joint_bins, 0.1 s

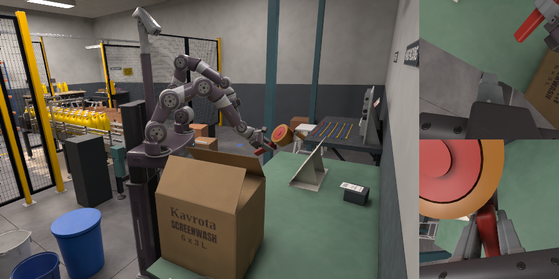R joints -26 27 33 86 -8 -20 -133, 585 78 378, 71 40 -58, 2 -84 -54, 26. L joints 0 -14 19 117 0 37 0, 398 190 501, 34 0 -94, -1 -100 0, 0. Torso joints 817. Base. Camera 590 -1216 806, -25 93 -29, 97 25 -3

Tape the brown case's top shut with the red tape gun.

128 128 128 128 128 128 128 0 128 128 128 128 128 128 128 0 128 128 128 128
